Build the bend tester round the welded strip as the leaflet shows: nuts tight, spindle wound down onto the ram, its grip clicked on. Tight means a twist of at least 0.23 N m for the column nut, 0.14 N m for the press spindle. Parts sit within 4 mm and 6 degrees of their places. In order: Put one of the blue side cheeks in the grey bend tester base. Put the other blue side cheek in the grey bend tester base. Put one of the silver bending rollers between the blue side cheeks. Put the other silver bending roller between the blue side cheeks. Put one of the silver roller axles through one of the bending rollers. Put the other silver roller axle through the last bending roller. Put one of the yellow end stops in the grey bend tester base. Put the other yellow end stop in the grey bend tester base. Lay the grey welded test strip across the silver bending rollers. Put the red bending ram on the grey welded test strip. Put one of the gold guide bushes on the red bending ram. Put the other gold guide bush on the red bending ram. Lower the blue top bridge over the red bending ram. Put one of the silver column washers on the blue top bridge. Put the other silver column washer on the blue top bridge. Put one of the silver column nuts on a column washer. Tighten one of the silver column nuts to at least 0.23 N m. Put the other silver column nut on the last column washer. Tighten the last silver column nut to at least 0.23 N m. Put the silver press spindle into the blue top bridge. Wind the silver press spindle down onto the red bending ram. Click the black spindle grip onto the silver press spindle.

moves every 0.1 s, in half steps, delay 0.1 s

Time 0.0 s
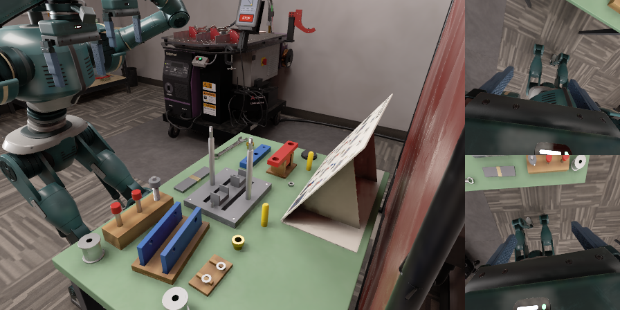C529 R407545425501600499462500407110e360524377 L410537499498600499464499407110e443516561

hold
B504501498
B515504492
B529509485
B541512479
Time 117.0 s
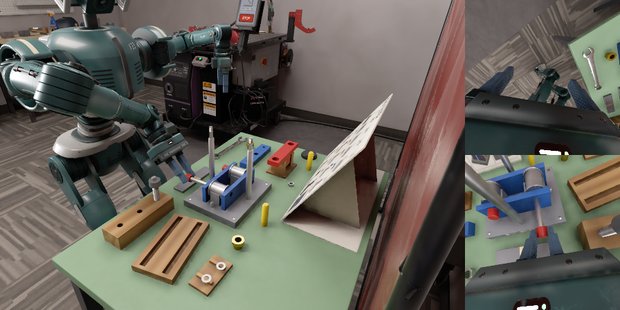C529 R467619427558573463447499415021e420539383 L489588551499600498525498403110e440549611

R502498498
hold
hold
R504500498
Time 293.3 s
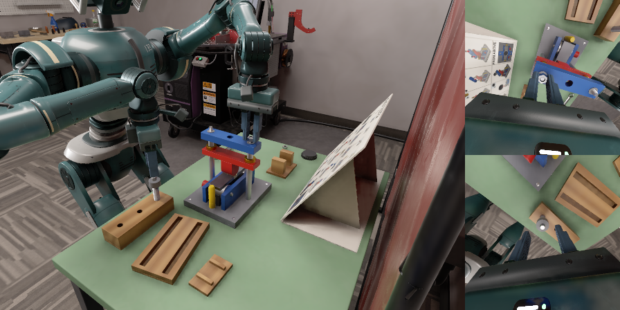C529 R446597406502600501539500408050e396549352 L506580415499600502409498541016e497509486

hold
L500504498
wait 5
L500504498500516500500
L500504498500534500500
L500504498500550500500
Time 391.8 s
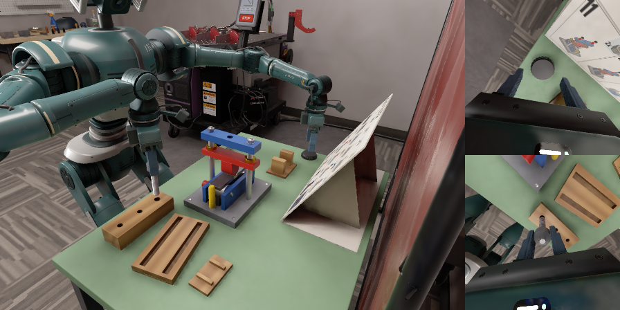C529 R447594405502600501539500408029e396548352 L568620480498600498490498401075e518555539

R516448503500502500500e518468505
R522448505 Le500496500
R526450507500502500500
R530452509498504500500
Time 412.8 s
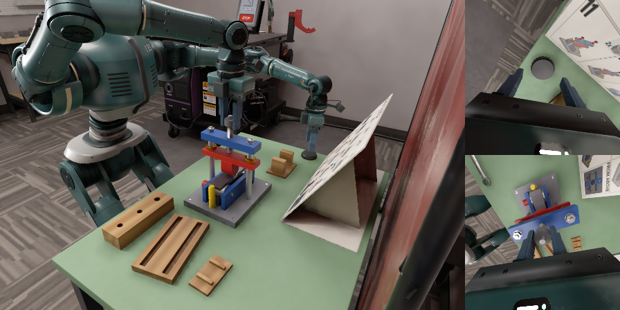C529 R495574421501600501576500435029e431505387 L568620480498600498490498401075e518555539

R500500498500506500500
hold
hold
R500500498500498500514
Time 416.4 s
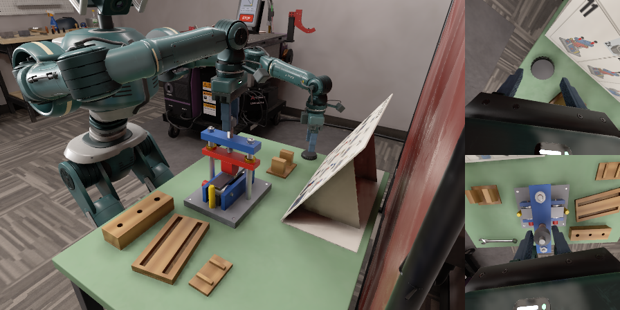C529 R495574423501600500481500402037e437530378 L568619480498600498490498401075e518555539

R500500500500422500500
R502500502500446500500
R500500502498468500500
R500500500498484500500
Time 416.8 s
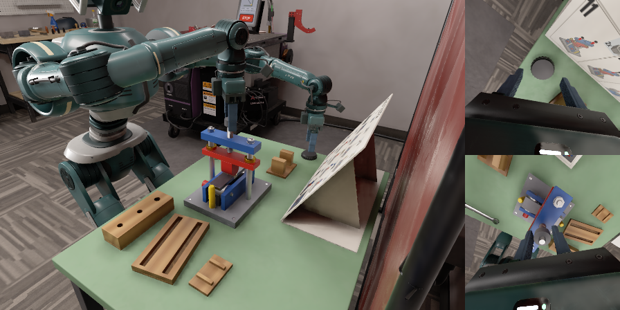C529 R495574422501600500525500403037e437531378 L568620480498600498490498401075e518555539

R500500500500494500500
hold
hold
R500500498500502500463
hold
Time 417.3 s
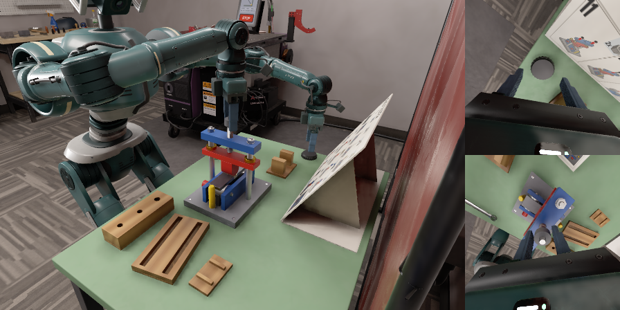C529 R495574422501600500528500404037e437531378 L568620480498600498490498401075e518555539

R500500500500500500500
hold
R500500500500512500500
R500500500500534500500
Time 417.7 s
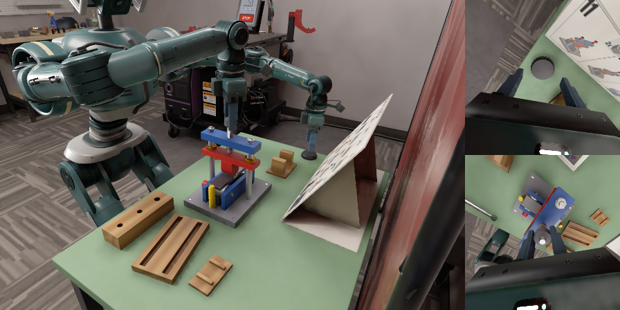C529 R495574422501600500526500403029e437531378 L568620480498600498490498401075e518555539

R500500498500560500500
R500500498500584500500
R500500498500598500500
R500500500500604500500
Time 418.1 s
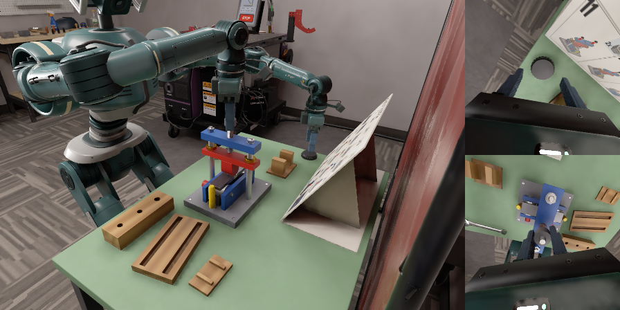C529 R495574423501600500475500403029e437530378 L568620480498600498490498401075e518555539

R500500500500606500500e496482502
R500500500500604500500
R500500500500604500500
R500500500500604500500
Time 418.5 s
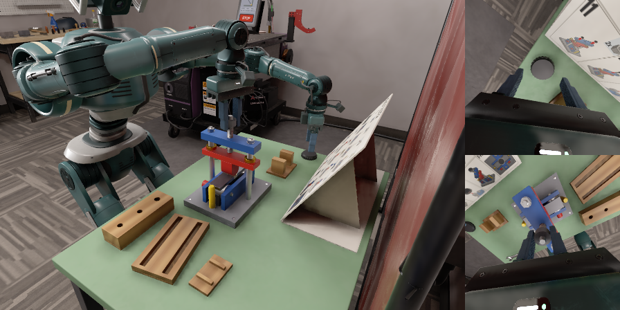C529 R496574424501600499413500451029e436527378 L568620480498600498490498401075e518555539

R500500500500604500500
R500500500500604500500
R500500500500604500500
R500500500500606500500
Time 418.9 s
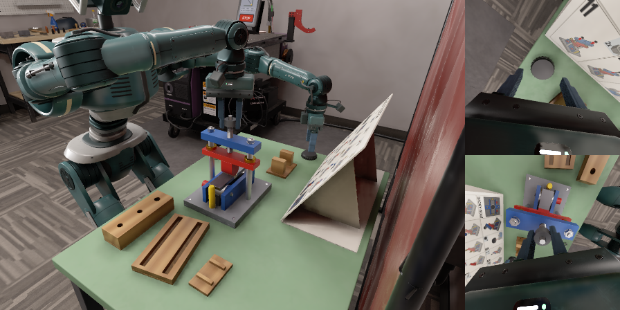C529 R497574424500600499404500528029e436525379 L568619480498600498490498401075e518555539

R500500500500606500500e496480506
R502500500500604500500
R502500500500604500500
R502500500500604500500
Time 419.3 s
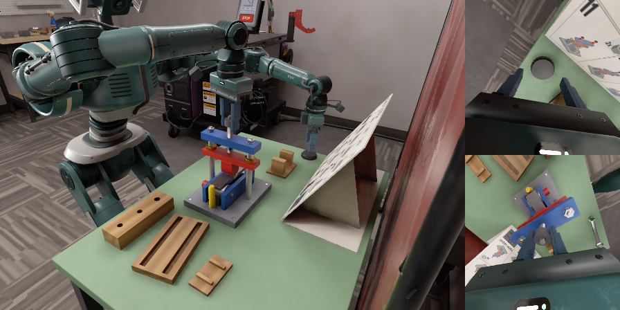C529 R498574423499600499454500589029e435521380 L568619480498600498490498401075e518555539

R502500500500604500500
R502500500500604500500
R502500498500604500500e496476506
R502500498500604500500
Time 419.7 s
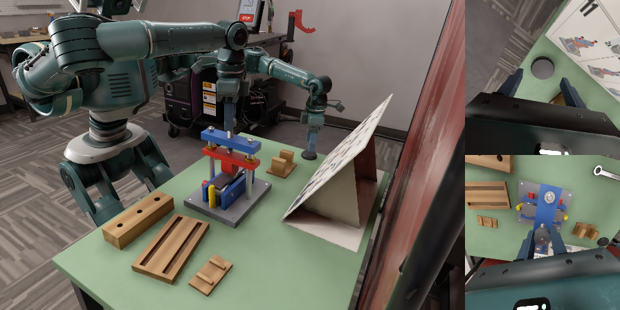C529 R498574421499600500532500595029e434517381 L568619480498600498490498401075e518555539

R502500498500604500500
R502500498500606500500
R502500498500604500500
R502500498500604500500
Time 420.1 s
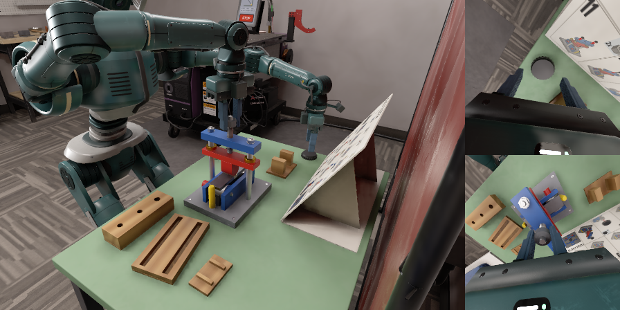C529 R497574421499600501591500542029e433512383 L568620480498600498490498401075e518554539

R500500500500604500500
R500500500500604500500e493474516
R500500498500594500500
R500500498500580500500
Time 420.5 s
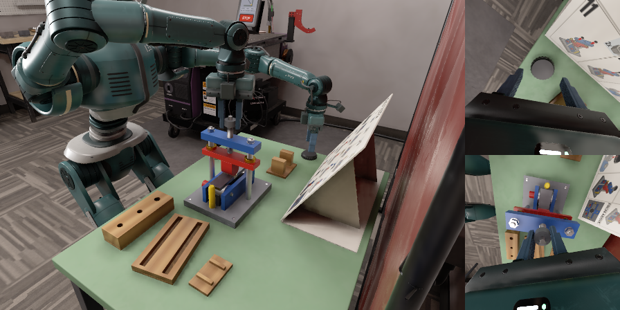C529 R496574421500600501594500466029e432508386 L568620480498600498490498401075e518555539

R500500498500556500500
R500500498500532500500
R500500498500516500500
hold
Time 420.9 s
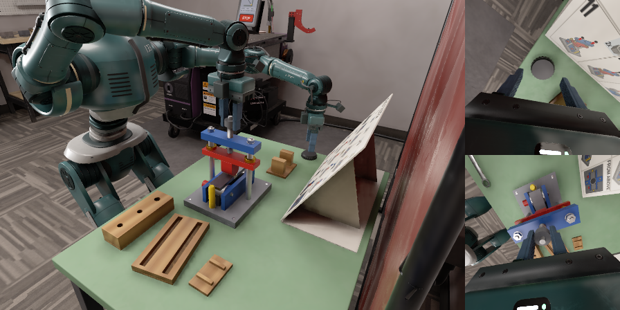C529 R495574421501600501575500434029e432506387 L568620480498600498490498401075e518555539

hold
R500500498500500500514
R500500498500500500508
hold
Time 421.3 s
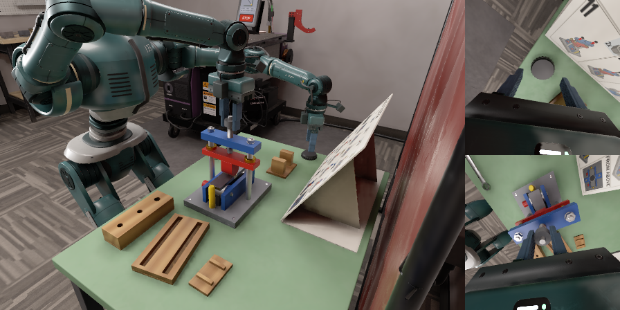C529 R495574421501600501574500433035e432506387 L568620480498600498490498401075e518555539

hold
R500500502500496500500
R500500502500476500500
R500500500500454500500
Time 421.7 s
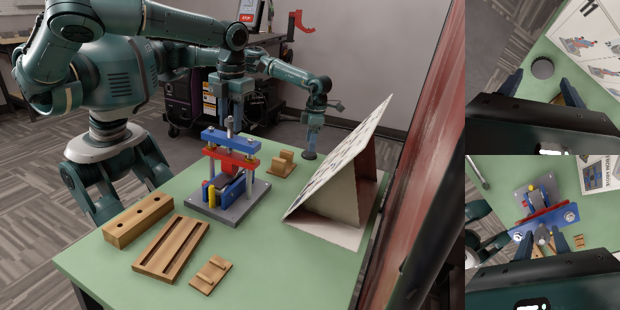C529 R495574421501600501577500436037e432506387 L568620480498600498490498401075e518555539

R500500500500428500500
R500500500500406500500
R500500500500398500500
R500500500500396500500
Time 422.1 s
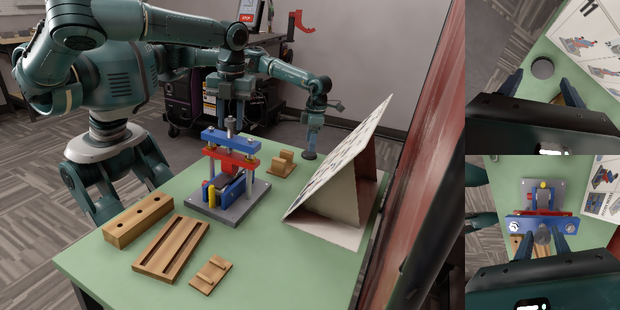C529 R496574421500600501598500480037e432509385 L568620480498600498490498401075e518555539

R500500500500396500500
R500500500500394500500
R500500500500396500500
R500500500500396500500e504514494
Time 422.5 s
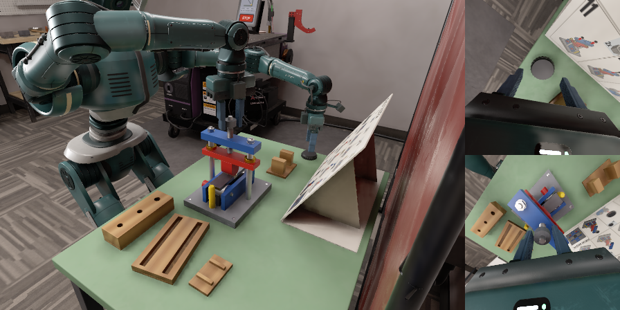C529 R497574420499600501582500557037e434515382 L568620480498600498490498401075e518555539

R500502500500396500500
R500500500500394500500
R500500500500396500500
R500500500500396500500
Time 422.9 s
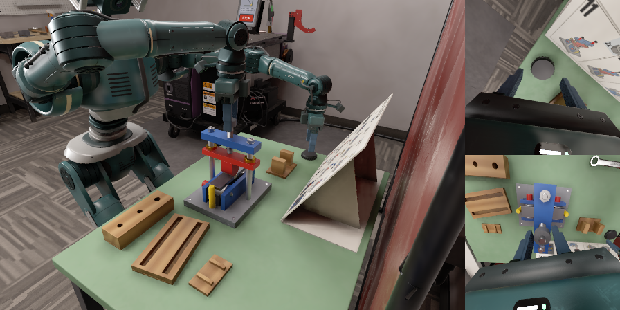C529 R499574422498600500506500600037e435519380 L568620480498600498490498401075e518555539

R500500500500396500500
R500500500500396500500
R500502500500396500500
R500500500500396500500e500510496
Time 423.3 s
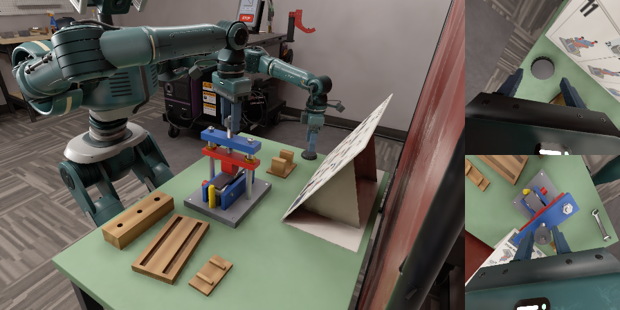C529 R498574423499600499432500574037e436524379 L568620480498600498490498401075e518555539

R500500500500396500500
R500500500500396500500
R500502500500394500500
R500500500500396500500
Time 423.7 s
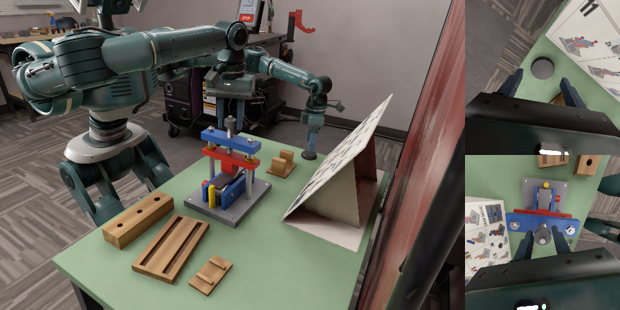C529 R497574424500600498400500503037e436526378 L568620480498600498490498401075e518555539

R500500500500396500500
R500500500500396500500
R500500500500396500500
R500500500500396500500e502504502
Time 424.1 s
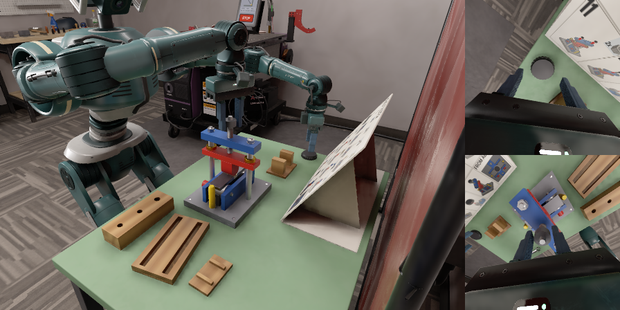C529 R496574424501600499429500430037e437530378 L568620480498600498490498401075e518555539

R500500500500396500500
R500500500500398500500
R500500500498414500500
R500500500498434500500
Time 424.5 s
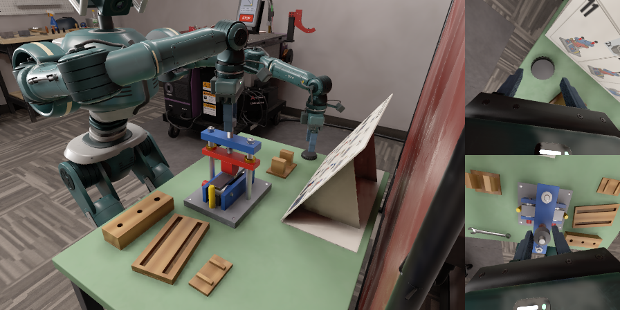C529 R495574423502600500490501400037e437531378 L568620480498600498490498401075e518555539

R500500500500456500500
R500500500500476500500
hold
R500500502500498500500
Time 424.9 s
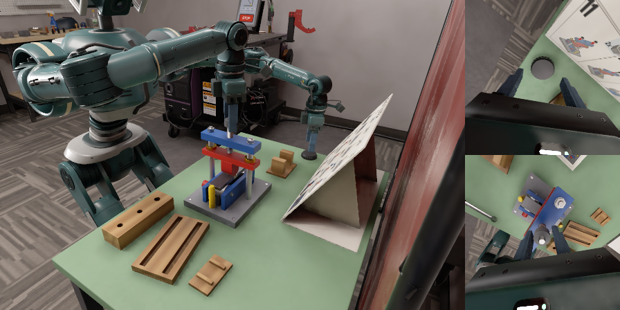C529 R495574422502600500527500404037e437532378 L568620480498600498490498401075e518555539

hold
R500500500
R500500500500500500463
hold
hold
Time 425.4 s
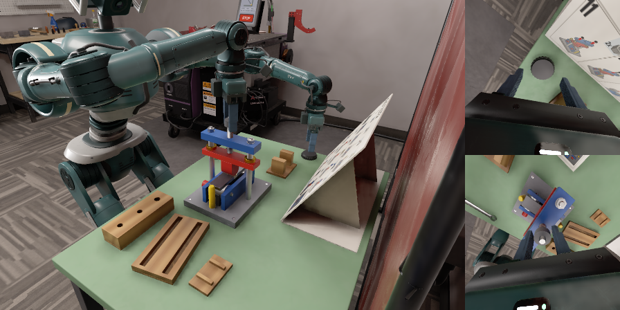C529 R495574422502600500528500404030e437532378 L568620480498600498490498401075e518555539

hold
R500500500500504500500
R500500500500524500500
R500500500500546500500
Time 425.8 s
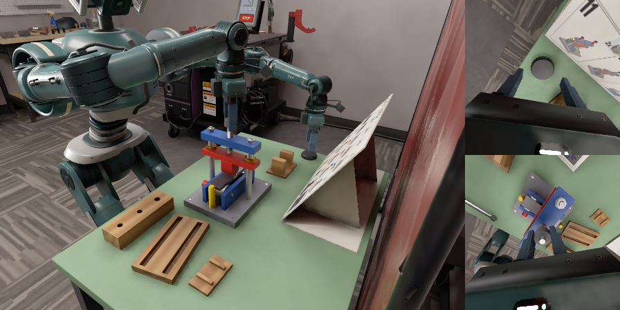C529 R495574422502600500524500403029e437532378 L568620480498600498490498401075e518555539

R500500500500572500500
R500500500500594500500
R500500500500602500500
R500500500500604500500e496484500
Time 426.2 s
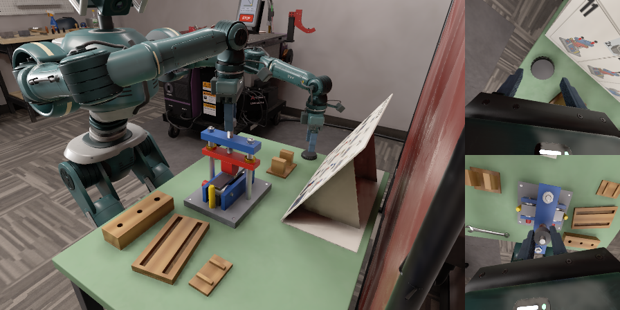C529 R495574423501600499465500406029e437530378 L568620480498600498490498401075e518555539

R500500500500604500500
R500500500500604500500
R500500500500606500500
R500500500500604500500
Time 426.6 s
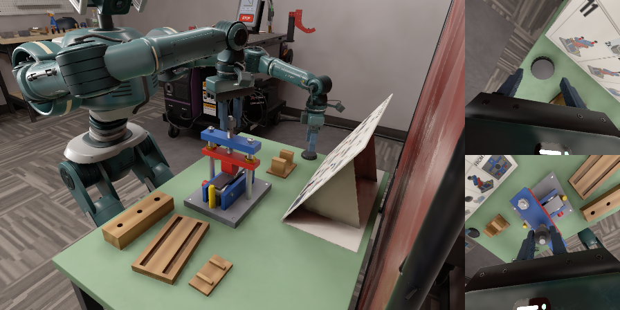C529 R496574424501600498408500460029e436527378 L568620480498600498490498401075e518555539

R500500500500604500500
R500500500500606500500e496482502
R500500500500604500500
R500500500500604500500
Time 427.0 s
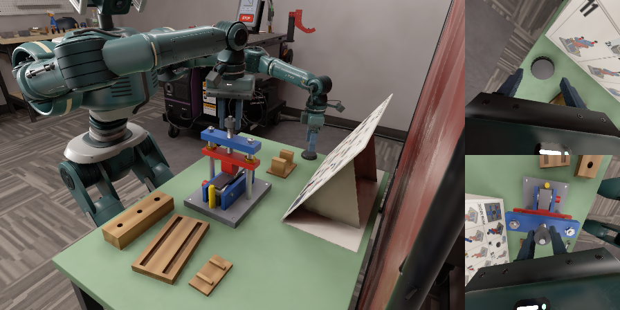C529 R498574424499600499408500538029e436524379 L568619480498600498490498401075e518554539

R502500500500604500500
R502500498500604500500
R502500498500606500500
R502500498500604500500e494478506
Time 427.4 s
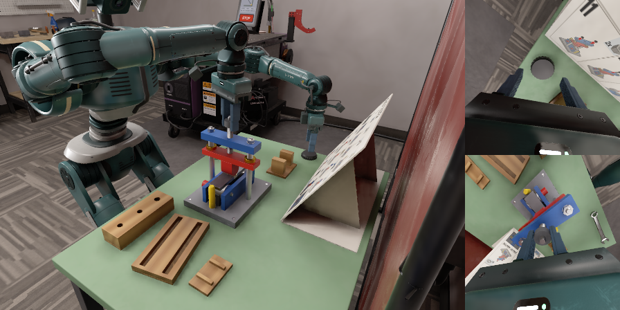C529 R498574423498600500463500593029e435521380 L568619480498600498490498401075e518555539

R502500498500606500500
R502500498500606500500
R502500498500604500500
R502500498500604500500
